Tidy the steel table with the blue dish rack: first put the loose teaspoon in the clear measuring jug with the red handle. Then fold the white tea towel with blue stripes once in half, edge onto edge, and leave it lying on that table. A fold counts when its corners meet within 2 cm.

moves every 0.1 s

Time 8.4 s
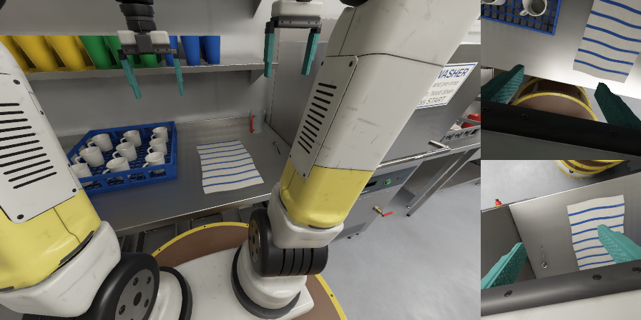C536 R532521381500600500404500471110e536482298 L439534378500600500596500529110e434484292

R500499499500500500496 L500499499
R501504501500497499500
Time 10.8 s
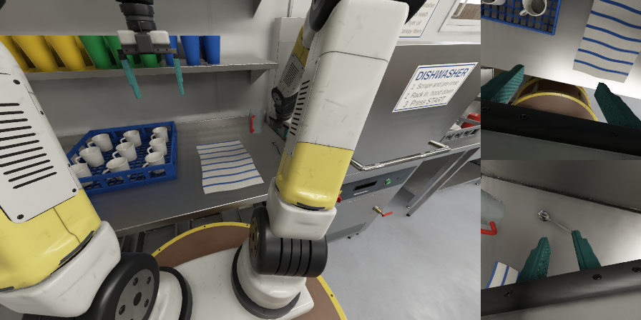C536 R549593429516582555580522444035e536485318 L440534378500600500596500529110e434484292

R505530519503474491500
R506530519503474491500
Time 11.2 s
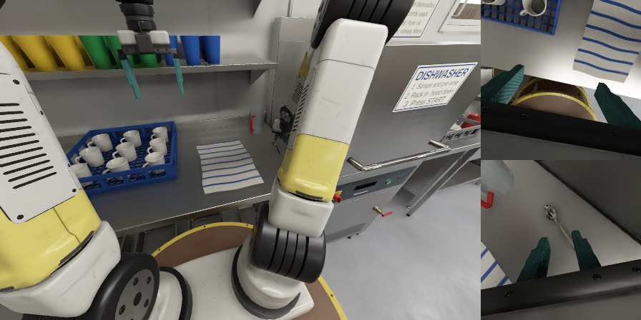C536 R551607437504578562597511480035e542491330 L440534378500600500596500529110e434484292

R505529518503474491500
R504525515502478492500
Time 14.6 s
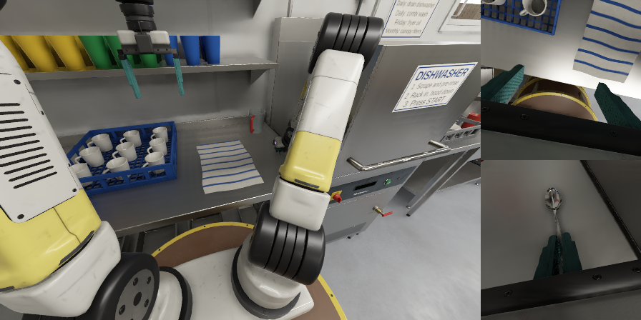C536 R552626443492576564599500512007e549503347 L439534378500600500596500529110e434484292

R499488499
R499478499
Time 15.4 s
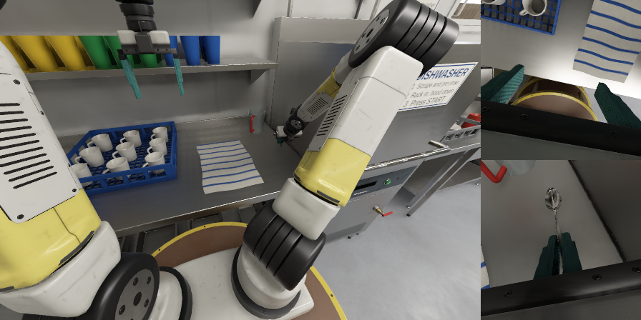C536 R552612443492576564599500512007e565502333 L440534378500600500596500529110e434484292

Re500501502
hold
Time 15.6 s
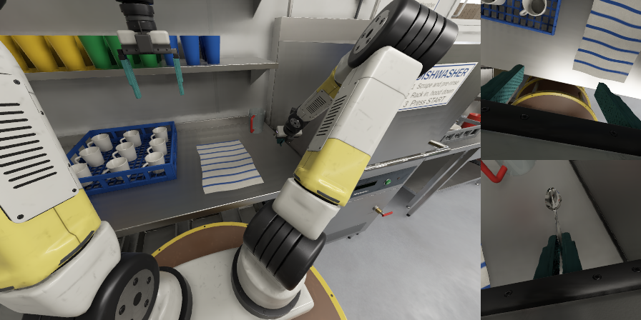C537 R552612443492577564599500512007e565502333 L440534378500600500596500529110e434484292

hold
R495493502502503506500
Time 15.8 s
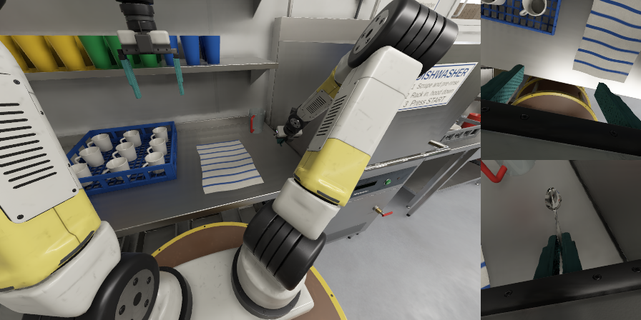C537 R551612443492576564599501512007e565502333 L440534378500600500596500529110e434484292

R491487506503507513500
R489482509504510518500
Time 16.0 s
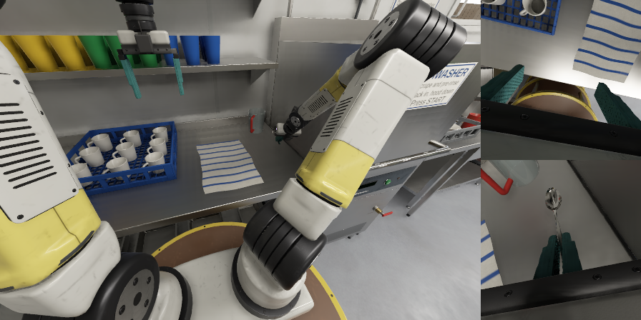C536 R549609445487574566599513505007e567503332 L440534378500600500596500529110e434484292

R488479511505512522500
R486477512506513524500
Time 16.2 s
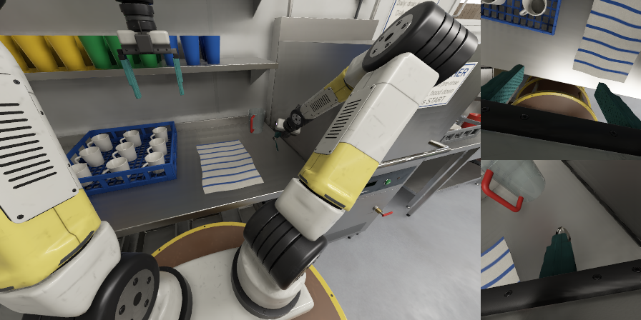C536 R547604448481568571595530496000e571504330 L439534378500600500596500529110e434484292

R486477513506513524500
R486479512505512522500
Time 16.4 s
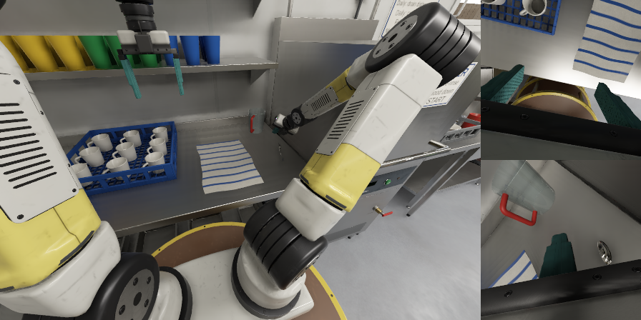C536 R544599451477562575588547488000e572505330 L439534378500600500596500529110e434484292

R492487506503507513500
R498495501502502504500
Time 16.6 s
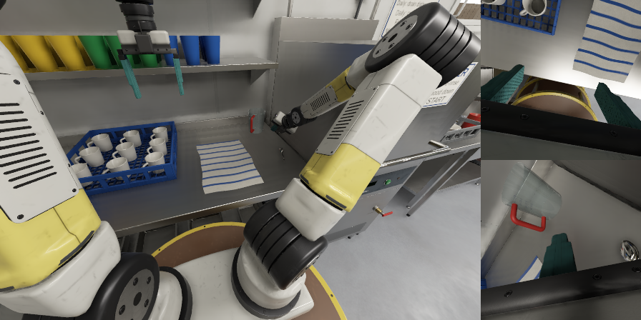C537 R542597452476559577583553486000e572505330 L439534378500600500596500529110e434484292

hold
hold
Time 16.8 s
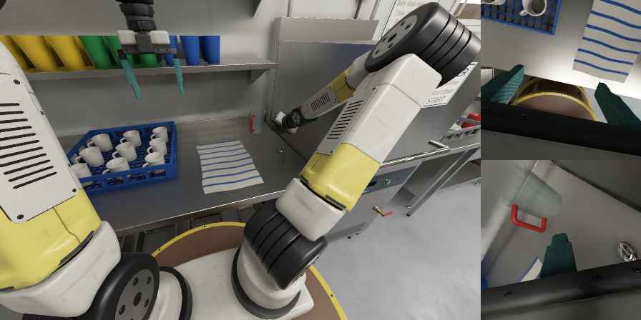C536 R543597452476558577583553486000e572505330 L440534378500600500596500529110e434484292

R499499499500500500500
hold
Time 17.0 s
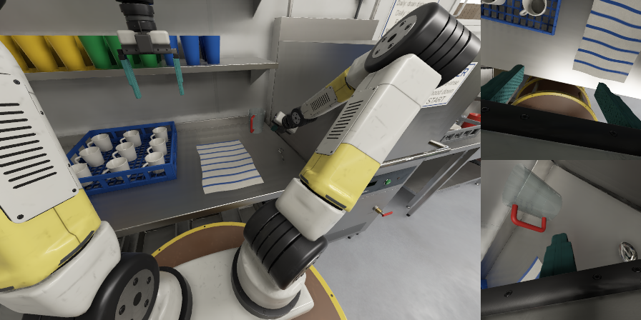C536 R542598453476558577583554486000e572505330 L440534378500600500596500529110e434484292

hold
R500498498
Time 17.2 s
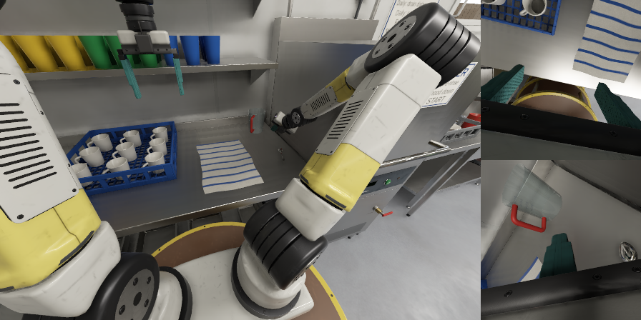C537 R543598453476558577583554486000e572505330 L439534378500600500596500529110e434484292

hold
R500499498500500499528
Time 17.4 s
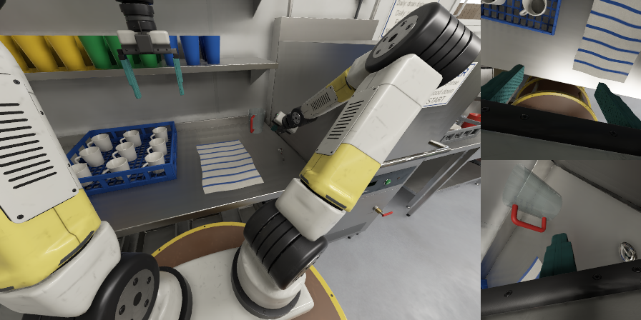C536 R543597452476558577583553486000e572505330 L440534378500600500596500529110e434484292

R503505492498499496500
R506511484496497491534
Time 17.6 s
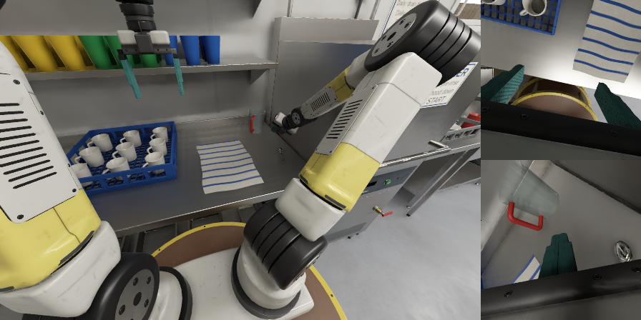C537 R544599450477561576586550486010e571504330 L439534378500600500596500529110e434484292

R511520473492495485500
R514526465490494480500
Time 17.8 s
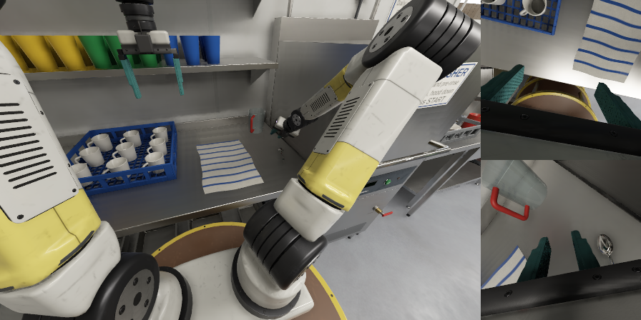C536 R546605444483568571592537487034e569502329 L439534378500600500596500529110e434484292

R515526465490494480500
R513522469491495482500
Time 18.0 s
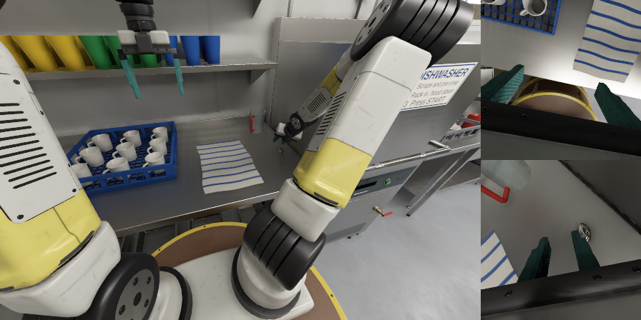C536 R550610437490575565597522489034e562498329 L439534378500600500596500529110e434484292

R513521471491496484500
R511517475492496485500
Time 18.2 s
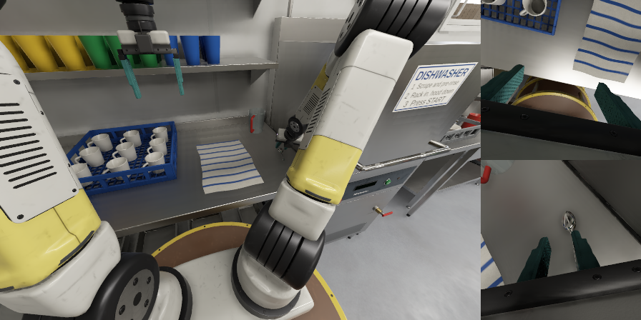C536 R553615431497580560599510491034e554495330 L440534378500600500596500529110e434484292

R510515478493496487500
R505508486495498492500
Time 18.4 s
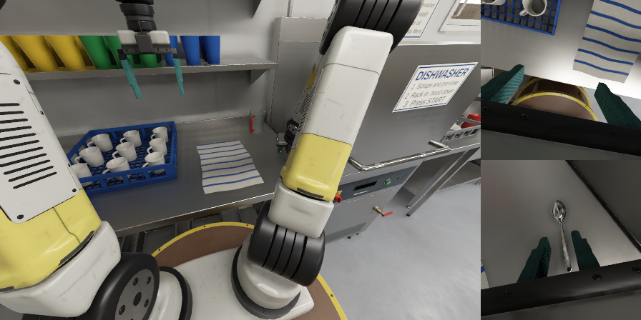C536 R555618427502582557600502494034e547494332 L440534378500600500596500529110e435484292

hold
R501500498500500499500
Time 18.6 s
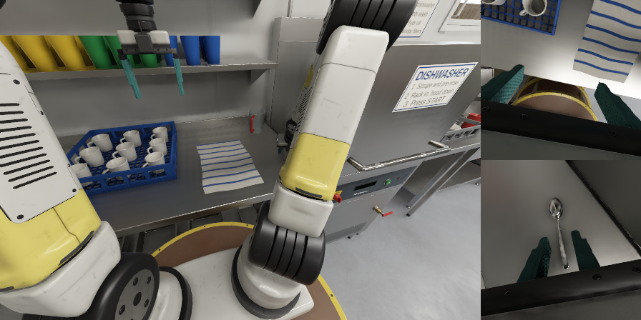C536 R555618427503583556600500494034e546493333 L440534378500600500596500529110e434484292

hold
R499499499
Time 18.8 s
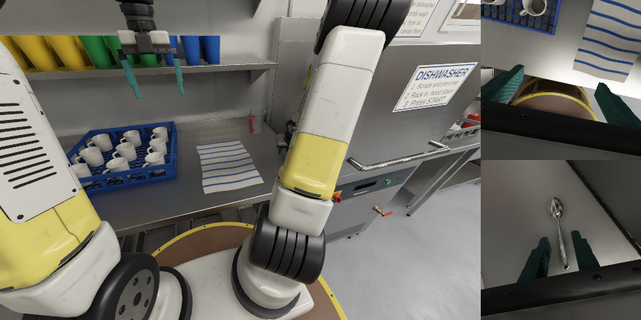C536 R555618427503583556600500494034e545493333 L439534378500600500596500529110e434484292

R500500499
R498506497500502500500
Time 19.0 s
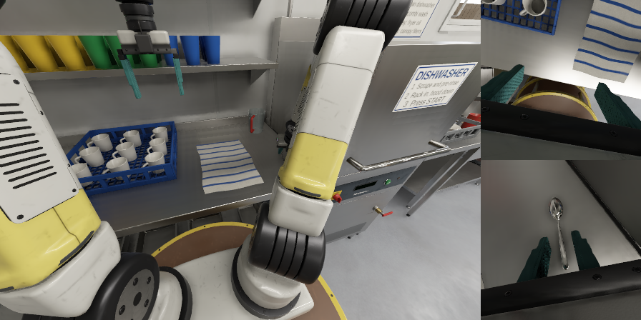C536 R555619427504583556600500494034e544493333 L439534378500600500596500529110e434484292

R496512495500503500500
R496514496500502500500
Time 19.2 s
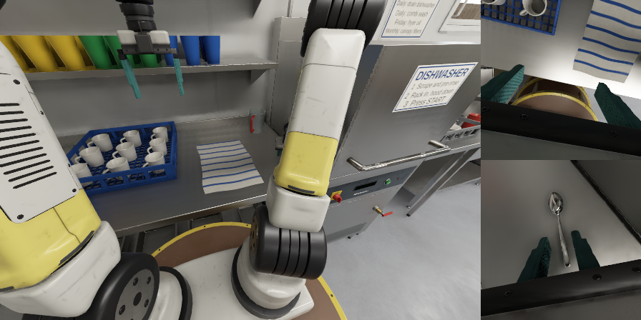C536 R554622426505583556600500492034e539494336 L439534378500600500596500529110e435484292

R499513497
R500511498500501500500
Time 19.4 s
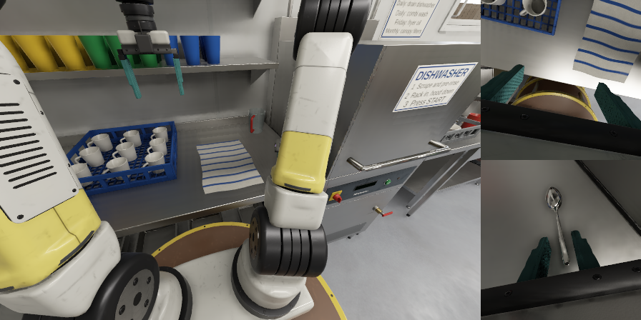C537 R554624425505583556600500491034e537495339 L440534378500600500596500529110e435484292

R499509499
hold
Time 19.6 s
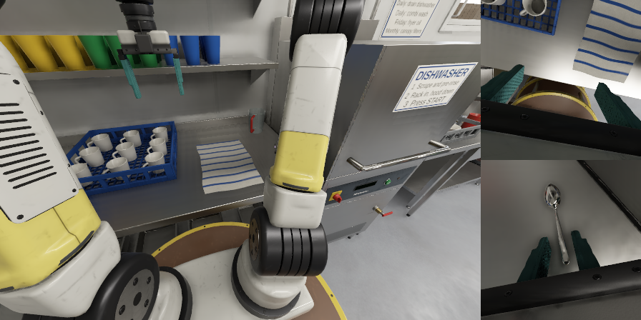C537 R554626425505583556600500490034e535495341 L440534378500600500596500529110e434484292

R500500500
hold
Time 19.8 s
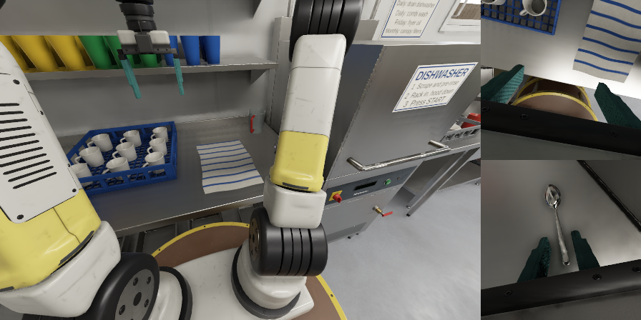C536 R554626425505583556600500490034e535496341 L440534378500600500596500529110e434484292

hold
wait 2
R499499500500500500466
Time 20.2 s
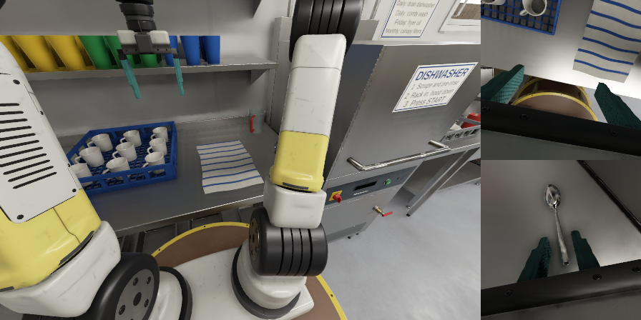C536 R554626425505583556600500490034e535496341 L440534378500600500596500529110e434484292

hold
hold
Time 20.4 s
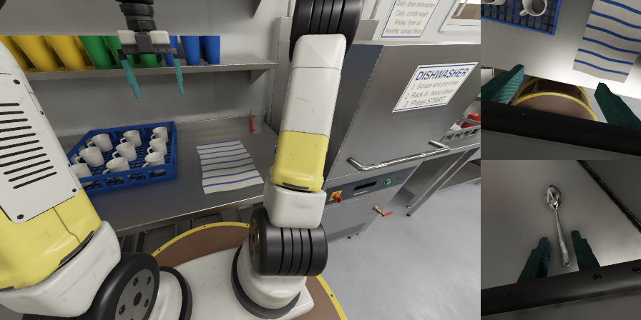C536 R554626425505583556600500490034e535496341 L440534378500600500596500529110e434484292

R500499498
hold
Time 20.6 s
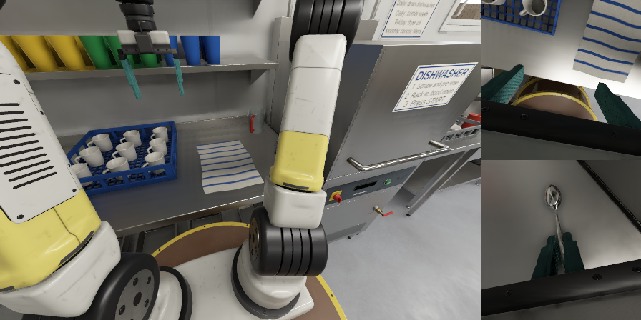C536 R554626425505583556600500490008e535496341 L440534378500600500596500529110e434484292

hold
hold
R500493499
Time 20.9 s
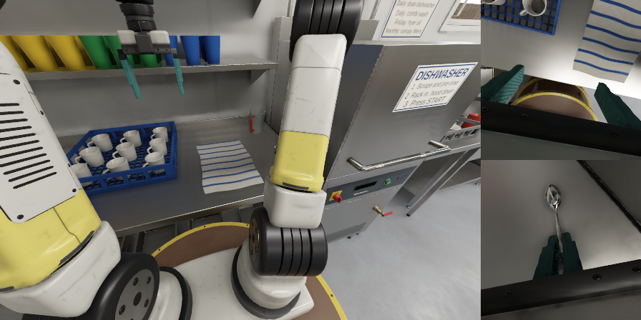C536 R554626425505583556600500490008e535496341 L440534378500600500596500529110e434484292

R500487499
R499480499
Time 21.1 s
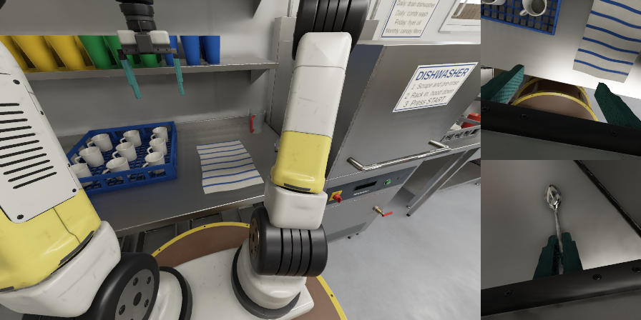C537 R554624425505583556600500490008e536494339 L440534378500600500596500529110e434484292

R499474499
R500474499
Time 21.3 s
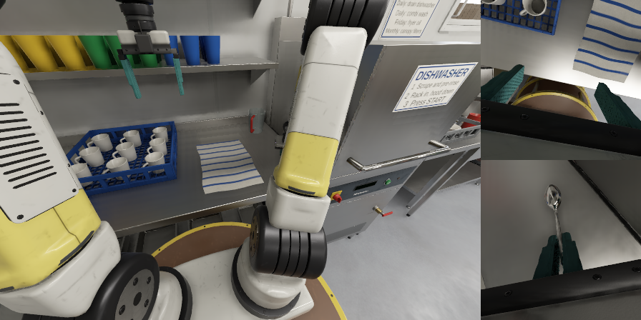C537 R554618425505583556600500490008e540492333 L440534378500600500596500529110e434484292

R500478499
R500487499
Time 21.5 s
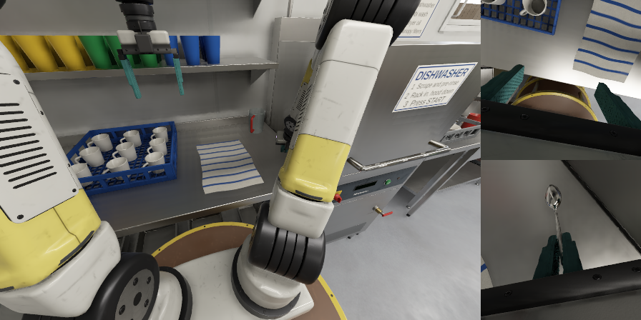C536 R554613425505583556600500490008e545491328 L440534378500600500596500529110e434484292

hold
R499499499
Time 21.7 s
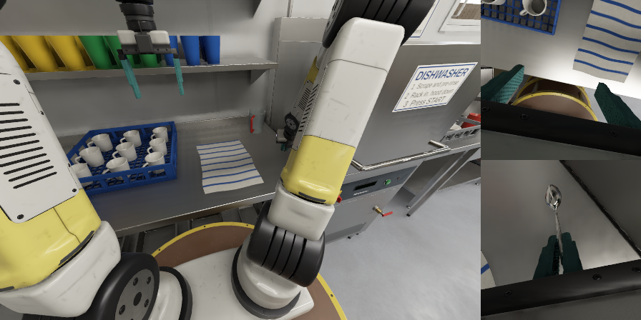C536 R554612425505583556600500490008e546491327 L439534378500600500596500529110e434484292

hold
R499498499
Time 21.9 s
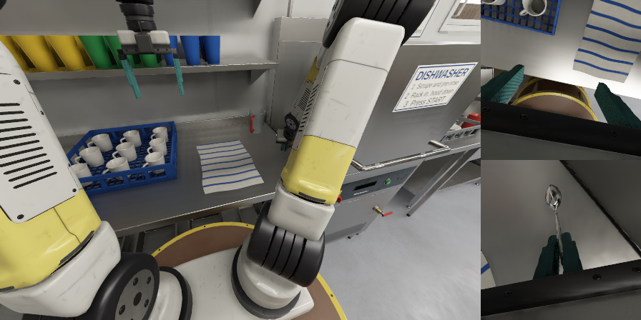C536 R554612425505583556600500490008e546491327 L440534378500600500596500529110e434484292

R497496503501504505500
R494492508502508511500
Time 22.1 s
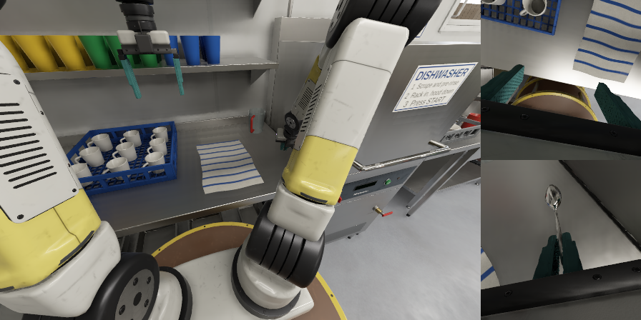C536 R553612426504583556599503488008e548491327 L440534378500600500596500529110e435484292

R491489512502512516500
R489486515503515520500
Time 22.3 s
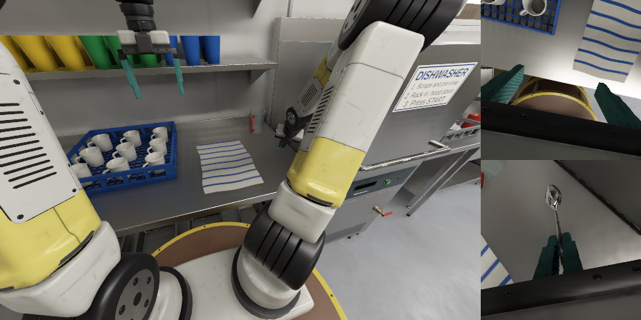C536 R551609430498582557595519476008e553493326 L440534378500600500596500529110e434484292

R487484516503516521500
R487483516503516521500
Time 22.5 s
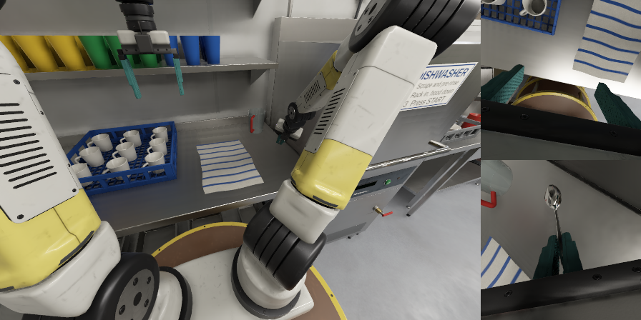C536 R548605434493580559587534465008e558494325 L439534378500600500596500529110e434484292

R488483517503516522500
R488484517504516522500
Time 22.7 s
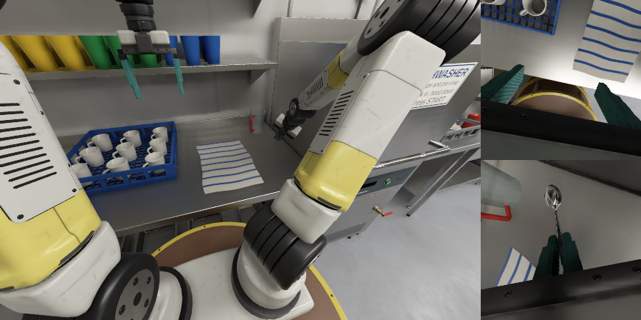C536 R546602438487577562575549456008e562496325 L440534378500600500596500529110e434484292

R488483517504516521500
R487483517503516521500
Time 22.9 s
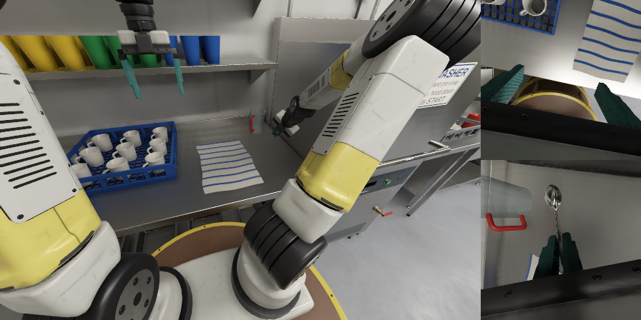C536 R543599442483573566561561448008e564498325 L440534378500600500596500529110e434484292

R488483517503516522500
R489484517503516522500
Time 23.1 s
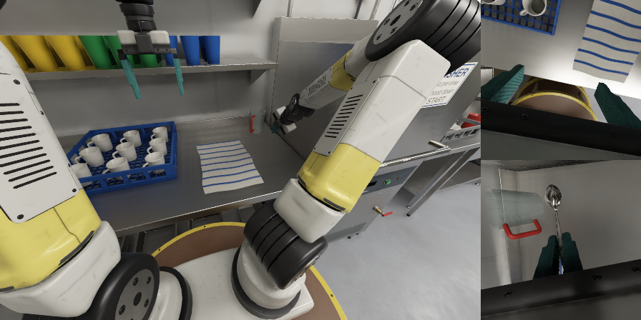C536 R541596445480570569547568444008e567499325 L440534378500600500596500529110e434484292

R489483517503516521500
R489483517503517521500
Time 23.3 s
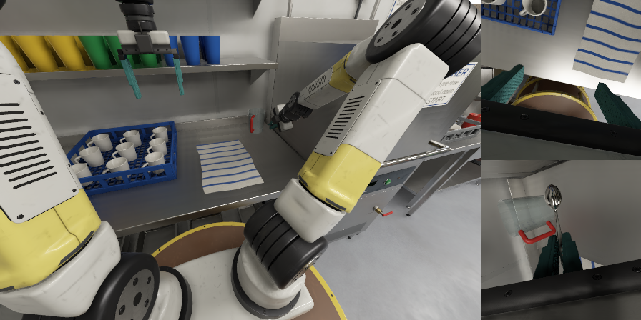C536 R538592450477564573523577440008e568500326 L440534378500600500596500529110e434484292

R489483517503517521500
R489483517503516521500
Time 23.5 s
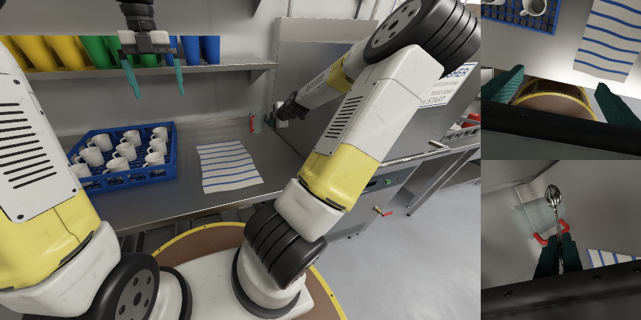C536 R536588454477559578502580440008e568501327 L439534378500600500596500529110e434484292

R490483516504516521500
R490482516504516521500
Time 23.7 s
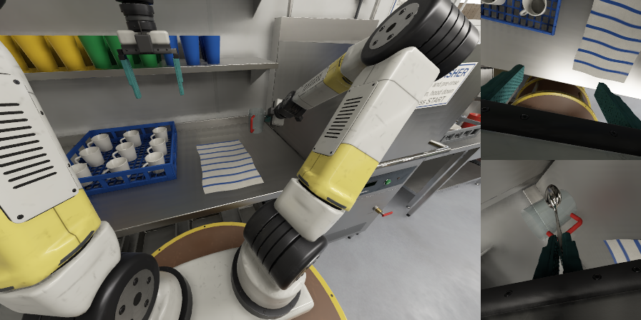C537 R534585458478553582482580443008e568501329 L440534378500600500596500529110e434484292

R490483516503516521500
R491484516503516520500
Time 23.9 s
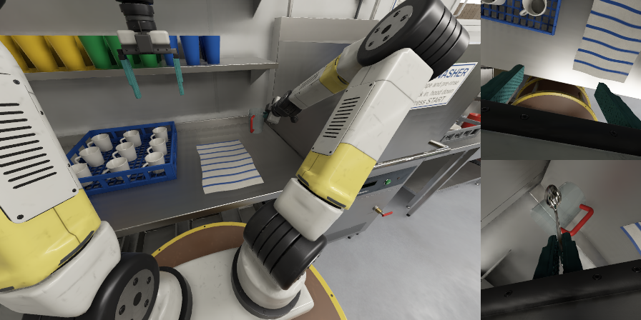C536 R532581462480548585462576448008e567502331 L440534378500600500596500529110e434484292

R492486514503514517500
R494488510502511513500
